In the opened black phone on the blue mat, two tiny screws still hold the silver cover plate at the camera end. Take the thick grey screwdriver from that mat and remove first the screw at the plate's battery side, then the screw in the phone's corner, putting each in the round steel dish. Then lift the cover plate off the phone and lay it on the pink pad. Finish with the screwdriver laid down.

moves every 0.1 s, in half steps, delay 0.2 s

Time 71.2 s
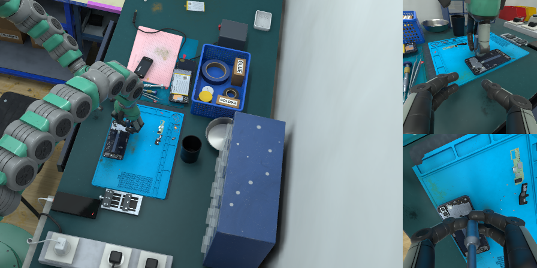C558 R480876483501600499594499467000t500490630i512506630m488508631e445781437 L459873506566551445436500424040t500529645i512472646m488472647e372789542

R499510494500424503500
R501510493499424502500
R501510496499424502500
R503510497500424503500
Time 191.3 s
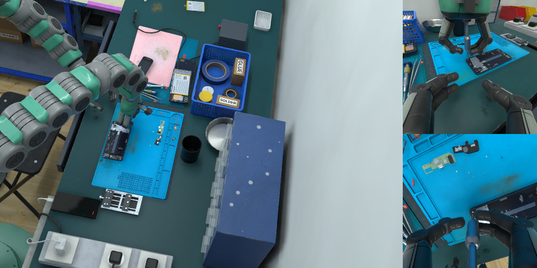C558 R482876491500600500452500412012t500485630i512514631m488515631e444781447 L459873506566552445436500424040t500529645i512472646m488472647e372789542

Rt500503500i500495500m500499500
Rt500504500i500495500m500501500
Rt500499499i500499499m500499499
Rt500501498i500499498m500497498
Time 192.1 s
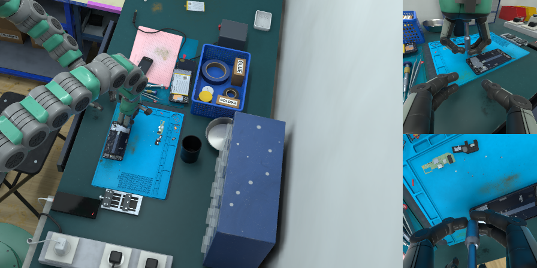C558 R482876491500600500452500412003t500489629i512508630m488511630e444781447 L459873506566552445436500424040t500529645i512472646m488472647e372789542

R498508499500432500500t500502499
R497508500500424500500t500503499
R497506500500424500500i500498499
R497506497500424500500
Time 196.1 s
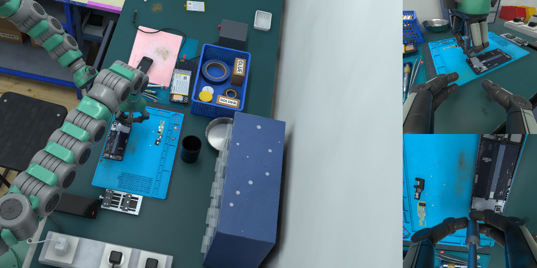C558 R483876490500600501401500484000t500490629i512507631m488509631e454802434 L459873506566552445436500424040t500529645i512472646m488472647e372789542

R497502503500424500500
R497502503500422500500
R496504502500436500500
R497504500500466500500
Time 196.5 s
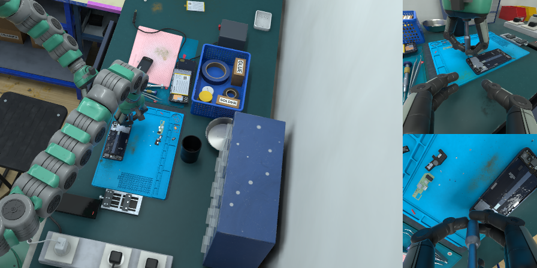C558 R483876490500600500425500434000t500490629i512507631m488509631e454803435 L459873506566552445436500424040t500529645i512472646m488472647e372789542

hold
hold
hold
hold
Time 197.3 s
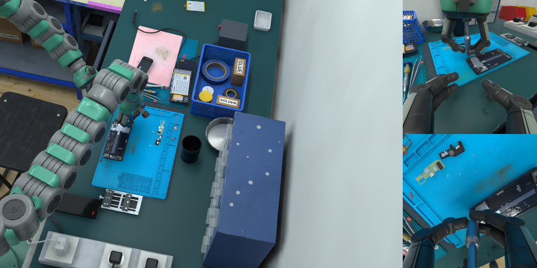C558 R482876491500600500435500424001t500490629i512507631m488509631e454803435 L459873506566552445436500424040t500529645i512472646m488472647e372789542

R500502500t500496500i500507499m500505499
Ri500503500m500502500
hold
R500504500
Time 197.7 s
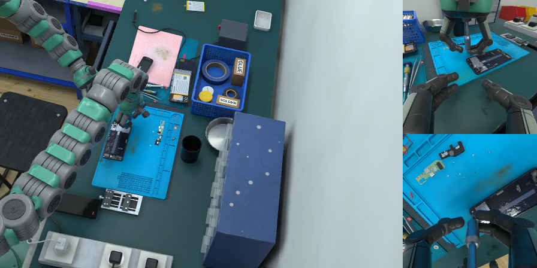C558 R482876491499600500435500424017t500483629i512517631m488517631e454803435 L459873506566552445436500424040t500529645i512472646m488472647e372789542

Ri500499500
R500502500
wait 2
R501502498500502500500
R501502498500526500500
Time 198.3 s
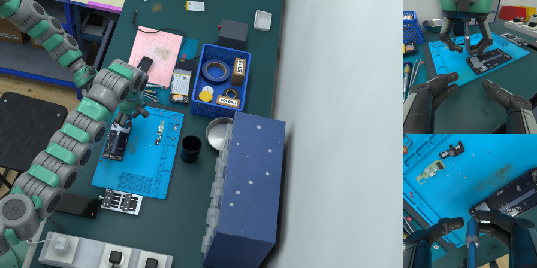C558 R482876491499600500435500424017t500482629i512516631m488517631e454803435 L459873506566552445436500424040t500529645i512472646m488472647e372789542

R503502497500556500500
R503502497500570500500
R503502497500574500500
R500502497500574500500
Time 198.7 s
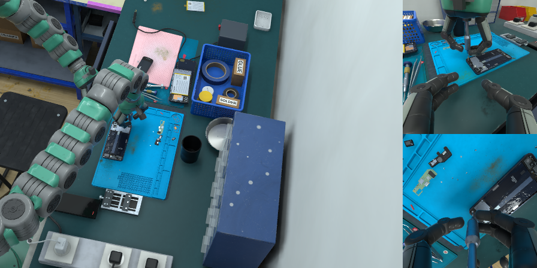C558 R483876490500600500413500450017t500482629i512516631m488517631e454802434 L459873506566552445436500424040t500529645i512472646m488472647e372789542

R501502496500574500500
R501502496498574499500
R501500496497574500500
R498500496500574500500
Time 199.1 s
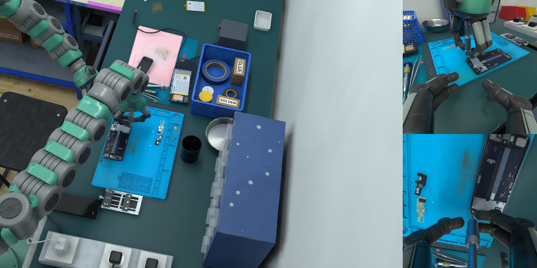C558 R483876489500600500400500503017t500482629i512516631m488517631e454799434 L459873506566551445436500424040t500529645i512472646m488472647e372789542

R501502496500574500500
R498500499500574500500
R495500496500574500500
R498500496498574499500
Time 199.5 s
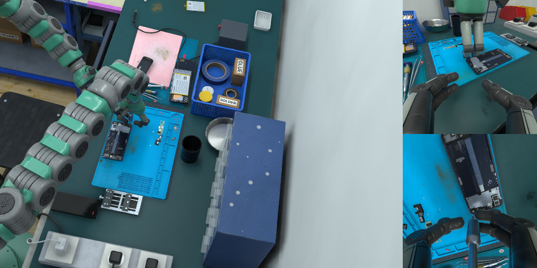C558 R483876489499600500416499555017t500482629i512516631m488517631e453793435 L459873506566551445436500424040t500529645i512472646m488472647e372789542

R497502497497574500500
R497502500500574500500
R496502499500574500500
R496502499498574499500
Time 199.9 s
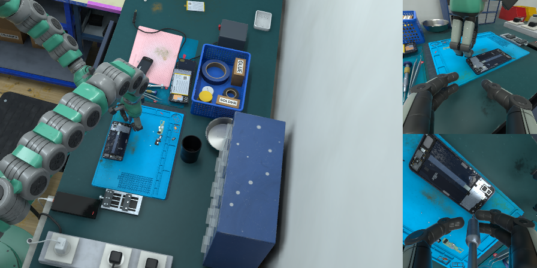C558 R482876488499600500458499591017t500482629i512516631m488517631e450787438 L459873506566551445436500424040t500529645i512472646m488472647e372789542

R496502499498574499500
R496502499498574499500
R497502500498574499500
R496502502497572500500
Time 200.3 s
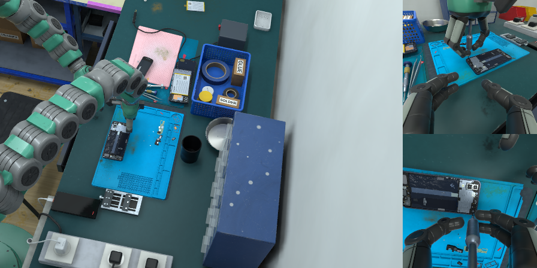C558 R482876488499600501512499599017t500482629i512516631m488517631e448782440 L459873506566551445436500424040t500529645i512472646m488472647e372789542

R497504500497574500500
R496506502498574499500
R496504502500574500500
R497504503500574500500
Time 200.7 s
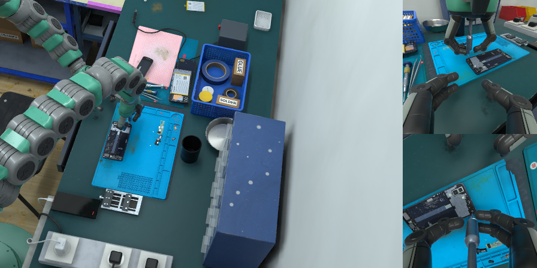C558 R481876488499600500562500578017t500482629i512516631m488517631e446780442 L459873506566551445436500424040t500529645i512472646m488472647e372789542

R499506504498574499500
R499506504498574499500
R499504504500574500500
R500506503500574500500
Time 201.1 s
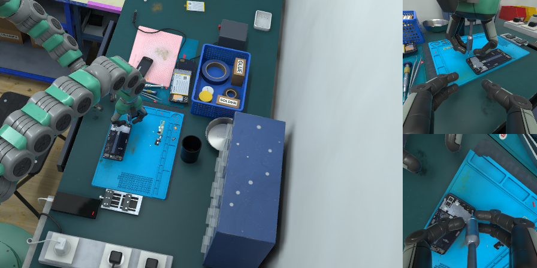C558 R480876489499600500591500540017t500482629i512516631m488517631e445780443 L459873506566551445436500424040t500529645i512472646m488472647e372789542

R500506503499574502500
R502506504499574502500
R502506504498574499500
R502508504498574499500
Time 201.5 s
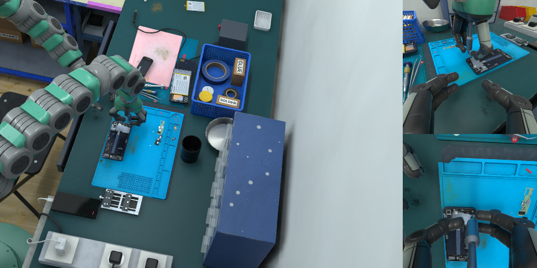C558 R480876489499600501599501486017t500482629i512516631m488517631e445779444 L459873506566552445436500424040t500529645i512472646m488472647e372789542

R503508503498574499500
R503508503500574500500
R503508503500574500500
R504508501500574500500
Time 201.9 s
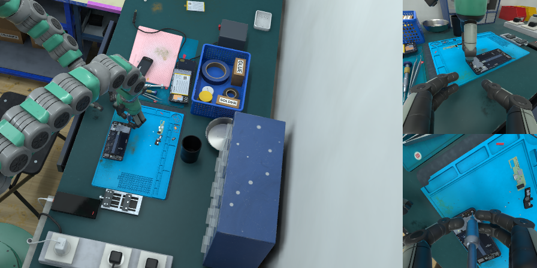C558 R480876490500600500577501436017t500482629i512516631m488517631e444780445 L459873506566552445436500424040t500529645i512472646m488472647e372789542

R504508501498574499500
R504508501499574502500
R506508502500574500500
R507508501498574499500
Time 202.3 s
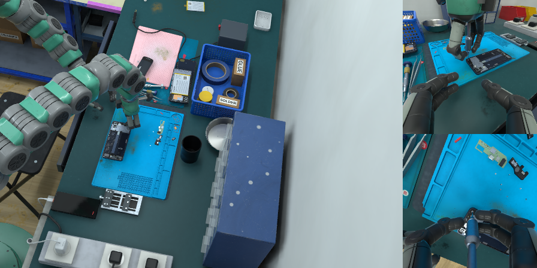C558 R481876491500600500532500405017t500482629i512516631m488517631e444780446 L459873506566551445436500424040t500529645i512472646m488472647e372789542

R504508501498574499500
R506506499500574500500
R506506499500570500500
R504506498500546500500
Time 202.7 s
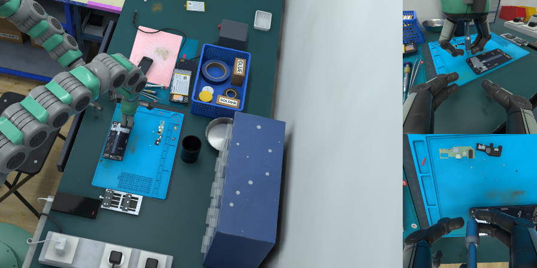C558 R482876491500600500471500404017t500482629i512516631m488517631e444781447 L459873506566552445436500424040t500529645i512472646m488472647e372789542

R501506498500518500500
hold
hold
R503508500
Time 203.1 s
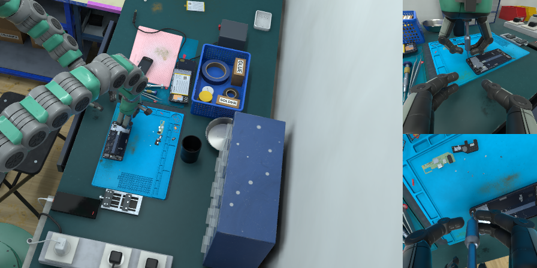C558 R482876491500600500452500412017t500482629i512516631m488517631e444781447 L459873506566552445436500424040t500529645i512472646m488472647e372789542

R503508497
R503506497
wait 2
Rt500502500i500498500m500498500
Rt500505500i500495500m500495500
Ri500495500m500495500
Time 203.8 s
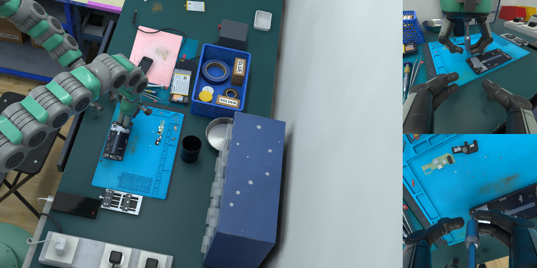C558 R482876491500600500452500412016t500483629i512516631m488517631e444781447 L459873506566552445436500424040t500529645i512472646m488472647e372789542

Rt500504500i500495500m500495500
Rt500503500i500495500m500495500
Rt500503500i500495500m500495500
R501506498500496500500t500504500i500495500m500494500
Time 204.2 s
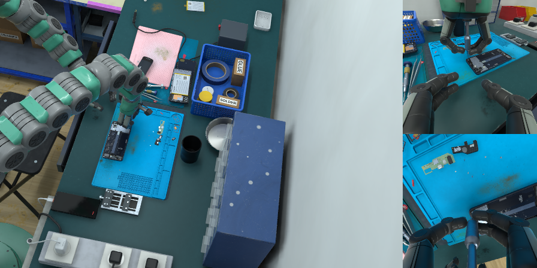C558 R482876491500600500452500412006t500488630i512510631m488511631e444781447 L459873506566552445436500424040t500529645i512472646m488472647e372789542

R500506500500472500500t500500499i500499499m500499499
R500508500500442500500t500501498i500499498m500498498
R498508499500426500500t500502497i500498498m500498497
R498506499500424500500
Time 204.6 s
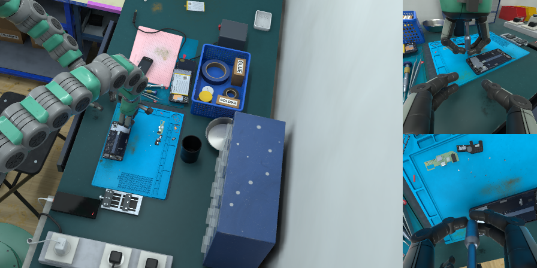C558 R482876491499600500470500405002t500489630i512508631m488509631e444781447 L459873506566552445436500424040t500529645i512472646m488472647e372789542

R498506499501424498500t500503498i500497499m500497498
R497508497501424498500
R497508497500424500500
R497508497500422500500
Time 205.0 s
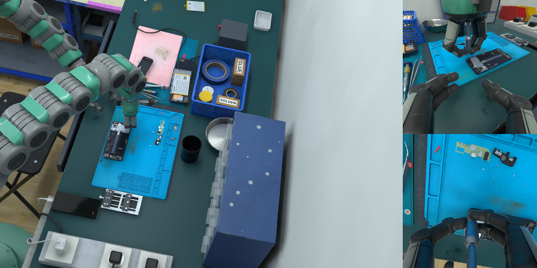C558 R481876490500600501524501403001t500489629i512506630m488508631e444780446 L459873506566552445436500424040t500529645i512472646m488472647e372789542

R498508496500422500500
R498508496500424500500
R498510496500424500500
R499510494500424500500
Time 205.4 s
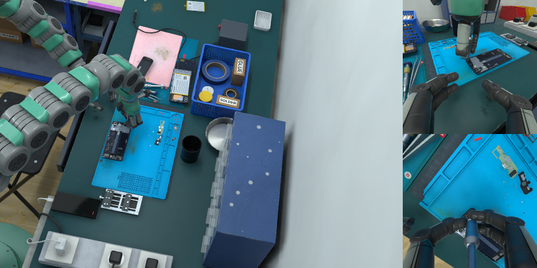C558 R480876490500600501567500426001t500489629i512506631m488508631e444779446 L459873506566552445436500424040t500529645i512472646m488472647e372789542

R499510494499422502500
R499510494499422502500
R501510493500424500500
R501510493500424500500
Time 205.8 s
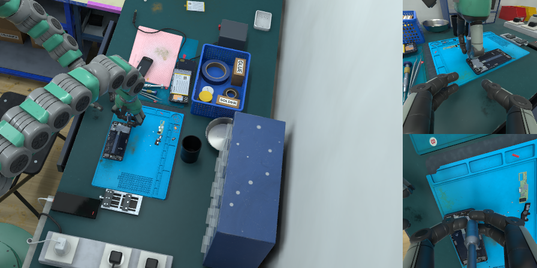C558 R480876490500600501598500478001t500489629i512506631m488508631e444779444 L459873506566552445436500424040t500529645i512472646m488472647e372789542

R501508493499424502500
R504508493499422502500
R504510493500422500500
R502508494500424500500
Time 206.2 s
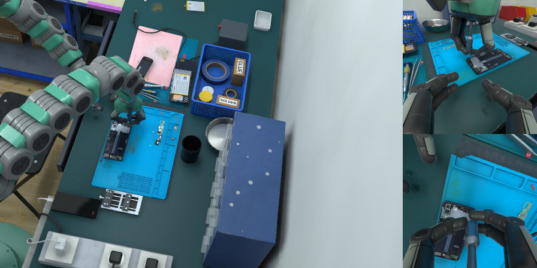C558 R480876489500600501594500533001t500489629i512506631m488508631e445779443 L459873506566552445436500424040t500529645i512472646m488472647e372789542

R504508493499424502500
R505508494499422502500
R507508495500424500500
R505508497500424500500
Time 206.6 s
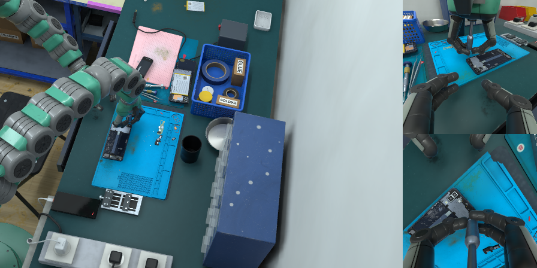C558 R481876488499600501563500578001t500490629i512507631m488508631e446780442 L459873506566552445436500424040t500529645i512472646m488472647e372789542

R507508498500422500500
R507508498500422500500t500503499m500497499
R504506498500424500500
R504506498500424500500
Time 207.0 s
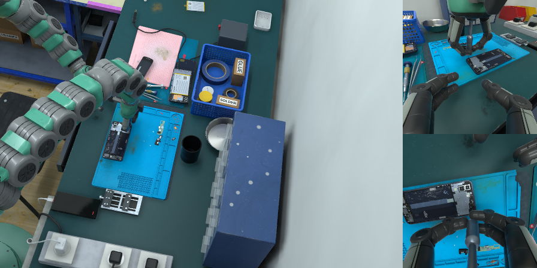C558 R482876488499600501520499598001t500490629i512507631m488508631e447781440 L459873506566552445436500424040t500529645i512472646m488472647e372789542

R506508499500424500500i500497498m500497498
R506506502500424500500
R503506503501422498500
R504506501501422498500
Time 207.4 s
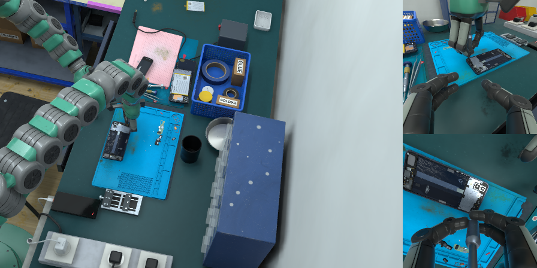C558 R482876488499600501460499592000t500490629i512507631m488508631e450786438 L459873506566552445436500424040t500529645i512472646m488472647e372789542

R503504503500424500500
R503506503500424500500
R503504503500424500500
R500506503500422500500
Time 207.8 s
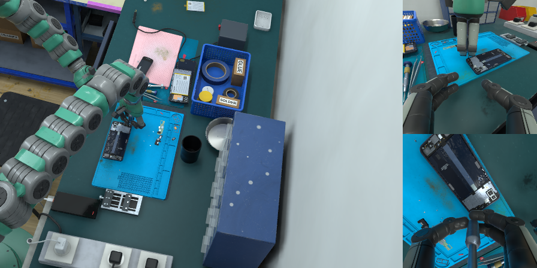C558 R483876488499600500418499557000t500490629i512507631m488508631e452792435 L459873506566552445436500424040t500529645i512472646m488472647e372789542

R502504504502422501500t500503498i500497498m500496498
R500504503502422501500
R500506503500424500500
R499504502500424500500
